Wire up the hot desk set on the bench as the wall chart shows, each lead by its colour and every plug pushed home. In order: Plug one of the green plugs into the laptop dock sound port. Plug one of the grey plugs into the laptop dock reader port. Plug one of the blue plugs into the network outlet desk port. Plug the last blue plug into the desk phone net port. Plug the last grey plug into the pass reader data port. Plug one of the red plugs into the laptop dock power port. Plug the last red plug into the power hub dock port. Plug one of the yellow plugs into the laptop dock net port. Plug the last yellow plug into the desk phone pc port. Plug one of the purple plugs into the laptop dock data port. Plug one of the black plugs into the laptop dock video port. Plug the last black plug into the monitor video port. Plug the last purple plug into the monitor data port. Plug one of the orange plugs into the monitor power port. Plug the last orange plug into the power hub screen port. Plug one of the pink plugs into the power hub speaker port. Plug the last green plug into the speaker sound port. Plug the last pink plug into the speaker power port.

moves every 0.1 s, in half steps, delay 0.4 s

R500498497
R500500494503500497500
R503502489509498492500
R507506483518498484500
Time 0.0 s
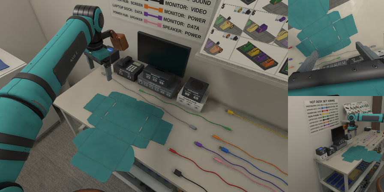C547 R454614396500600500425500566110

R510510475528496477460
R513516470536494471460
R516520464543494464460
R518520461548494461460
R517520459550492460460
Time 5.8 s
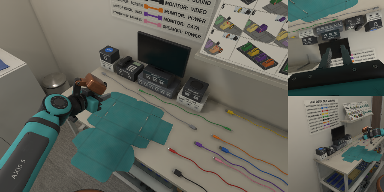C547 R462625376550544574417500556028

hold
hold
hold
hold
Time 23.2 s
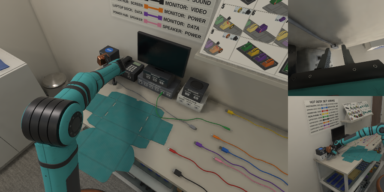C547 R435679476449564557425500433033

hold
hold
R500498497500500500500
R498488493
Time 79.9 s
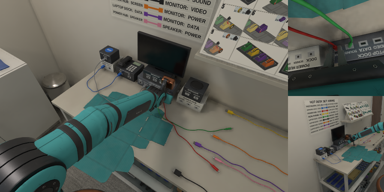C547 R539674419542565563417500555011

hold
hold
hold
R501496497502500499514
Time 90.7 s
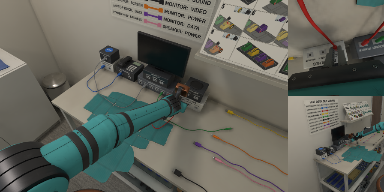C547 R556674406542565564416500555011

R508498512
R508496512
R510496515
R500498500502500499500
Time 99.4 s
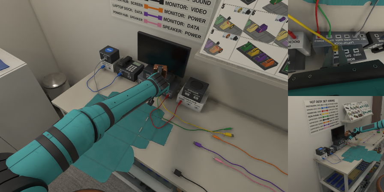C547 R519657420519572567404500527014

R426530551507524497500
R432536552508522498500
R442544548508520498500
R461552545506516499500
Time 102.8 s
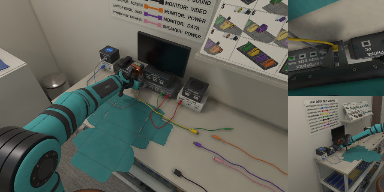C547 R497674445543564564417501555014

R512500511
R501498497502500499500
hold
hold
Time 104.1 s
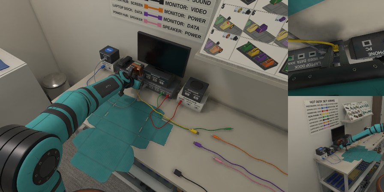C547 R498674446543564564417501556025

R494458473500504500500
R508448451501514502500
R532450433500528500500
R560464418500542503500
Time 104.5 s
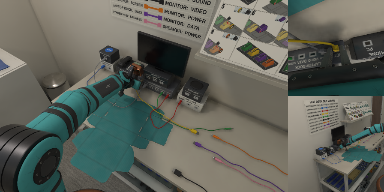C547 R498674446543564563417501556022

R580478411498554501500
R595488408498560501500
R598490405499562501504
R597490404500562500500
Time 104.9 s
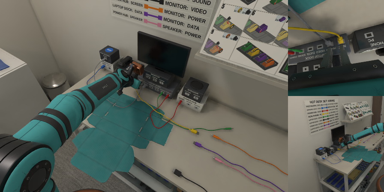C547 R501666437550564558424500565022

R597490402500564500500
R595490403498564499500
R594492403498564499500
R591492402499564497500
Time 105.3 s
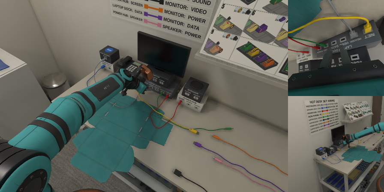C547 R514665425563565542445500584026

R590492403499564498500
R588492403498564498500
R584494406498562498500
R578494411500556498500
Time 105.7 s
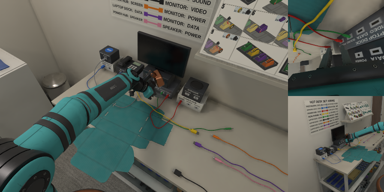C547 R529664410573566518477499597026

R567494421500550498500
R553492436500540498500
R539494455498530498500
R524498473
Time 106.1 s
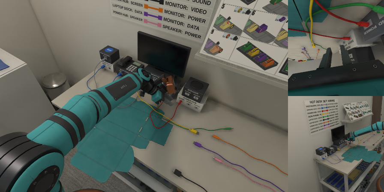C547 R544663393575565489514499599026

hold
hold
hold
R512506479500506500500
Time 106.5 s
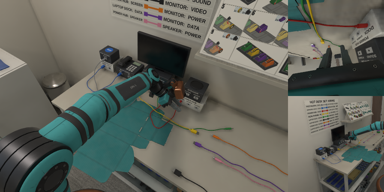C547 R551662385573565476532499595026

R527518456500510500500
R547536425500518500500
R564550403500522500500
R567556399500524500500
R561556407500522500500
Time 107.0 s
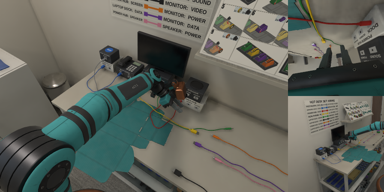C547 R552662384572564474534500594026

R547550432
R533542455499510498500
R519532476
R511522487
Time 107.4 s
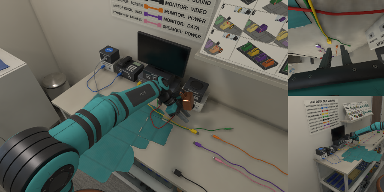C547 R562671369568564465545500589026

hold
hold
hold
hold
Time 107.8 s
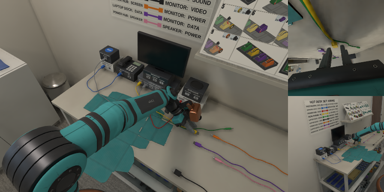C547 R568677362566564462550500587026

hold
hold
R497500499
hold
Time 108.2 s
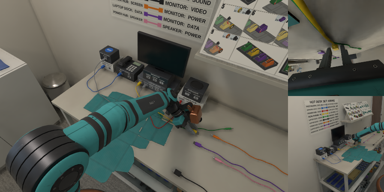C547 R568679361567564461550500586026

hold
hold
R500500500501500502474
hold
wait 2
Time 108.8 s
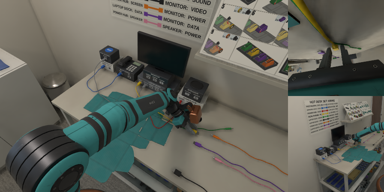C547 R568679361567564461550500586026

R497488499500498500500
R493470504
R477452520500490500500
R453442546500478500500
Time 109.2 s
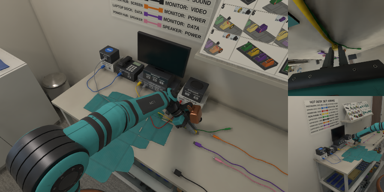C547 R568679362566564461550500586014

R424444573500464500500
R403450599500452500500
R385454615502444499500
R377460620502440499500
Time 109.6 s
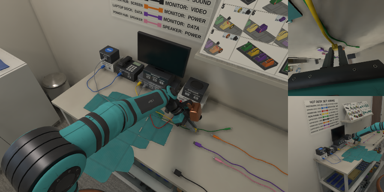C547 R567675363567564463548500588014

R372468624502438499500
R369476625502438502500
R368484627500438502500
R367490629500438502500
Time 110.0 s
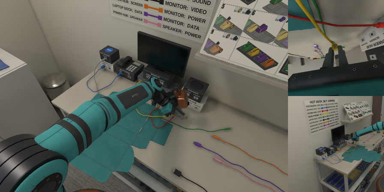C547 R552667379575564481524500597014

R366494628500438502500
R364498627502436502500
R364498626502436502500
R363500625502436501500
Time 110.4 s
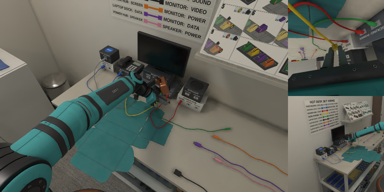C547 R531663399577564507491500600014

R362504625502438501500
R361510626502438501500
R362518623502438501500
R368524616502442501500
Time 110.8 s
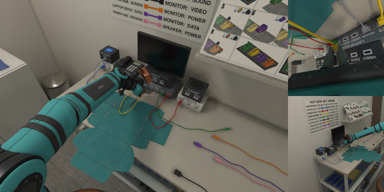C547 R510663419570564532458501591014

R391530601503450503500
R425538581503462503500
R461542559503476503500
R486538538501486502500
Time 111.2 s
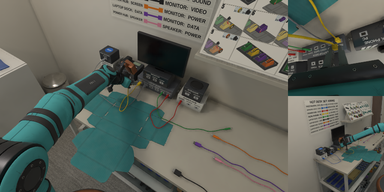C547 R488665439556564553431501572014

R501528522
R504514509500498500500
hold
hold
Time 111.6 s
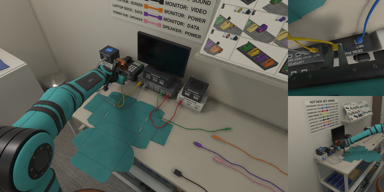C547 R476671453543564563418500557014

hold
hold
hold
hold
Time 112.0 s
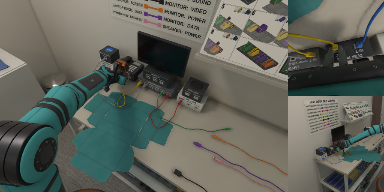C547 R476674455542564564417500555014

R501496497
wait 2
R503494498
R506494501
R508492504
R507494507
R508496509
R508496509
R508496509
R508496509
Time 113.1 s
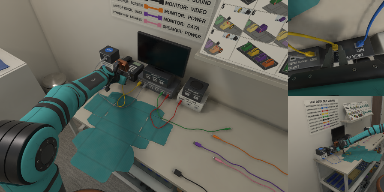C547 R477673455542564564417500555014

R511496509
R511496509
R509496511
R509496511
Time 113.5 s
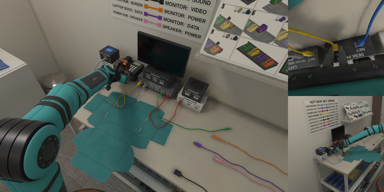C547 R478673457542565564417500555014

R510496512
R511496509
R511496509
R501496497502500499500
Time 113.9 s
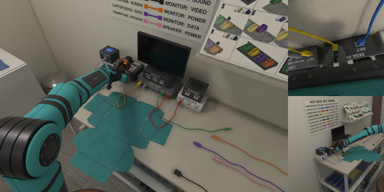C547 R478673458542565564417500555014

hold
hold
hold
hold
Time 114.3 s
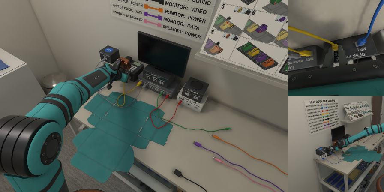C547 R479673459542565563417500555014

hold
R503496498502500499515
R503496498502500499508
hold
hold
